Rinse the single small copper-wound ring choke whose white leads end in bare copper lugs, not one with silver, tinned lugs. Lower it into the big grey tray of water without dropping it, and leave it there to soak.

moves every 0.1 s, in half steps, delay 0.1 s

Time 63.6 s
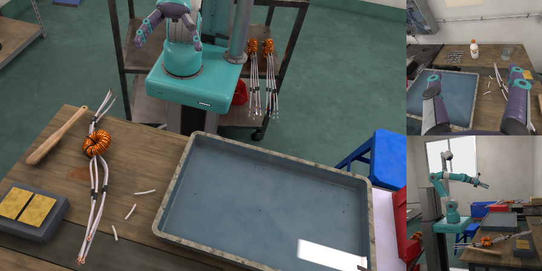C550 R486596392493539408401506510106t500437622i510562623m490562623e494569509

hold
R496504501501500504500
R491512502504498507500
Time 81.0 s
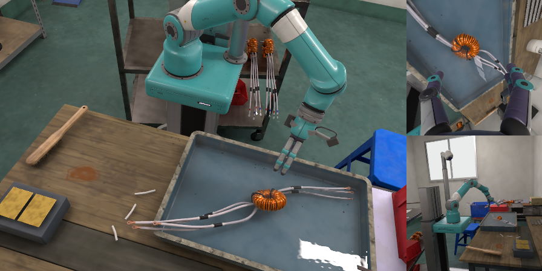C550 R562663369474589462455454424105t500440622i510560623m490559623e533589434

hold
hold
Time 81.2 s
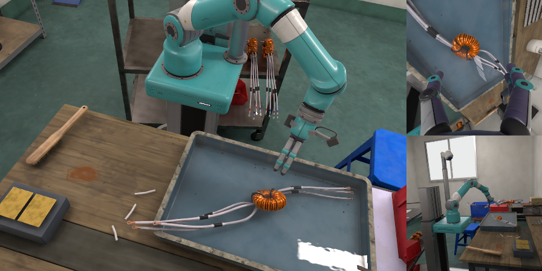C550 R562663369474589462455454424105t500440622i510560623m490559623e533589434

hold
hold
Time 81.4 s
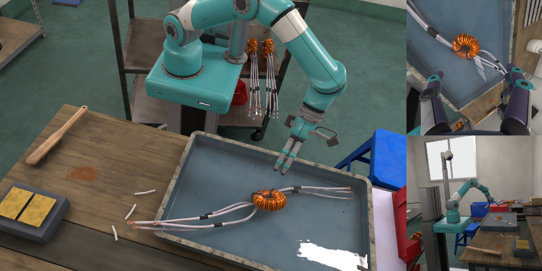C550 R562663369474589462455454424105t500440622i510560623m490559623e533589434

hold
hold
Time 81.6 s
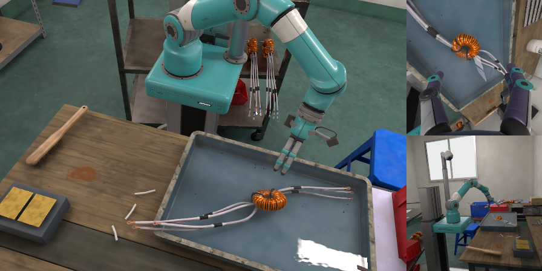C550 R562663369474589462455454424105t500440622i510560623m490559623e533589434

hold
hold
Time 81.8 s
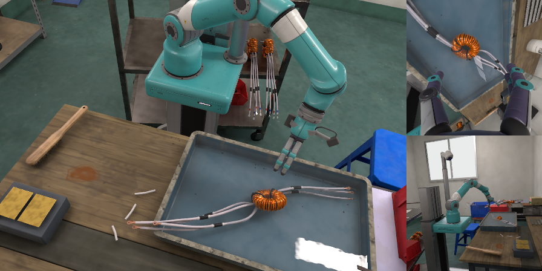C550 R562663369474589462455454424105t500440622i510560623m490559623e533589434

hold
hold
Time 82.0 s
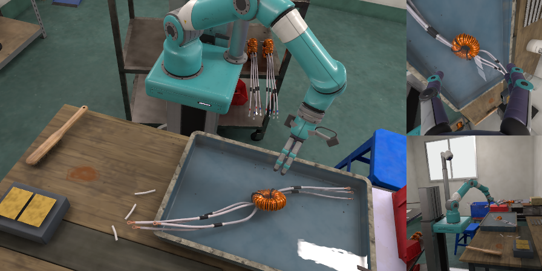C550 R562663369474589462455454424105t500440622i510560623m490559623e533589434

hold
hold
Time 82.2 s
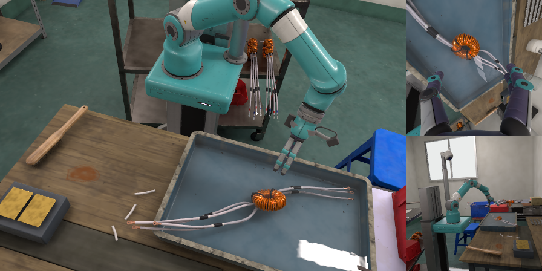C550 R562663369474589462455454424105t500440622i510560623m490559623e533589434

done
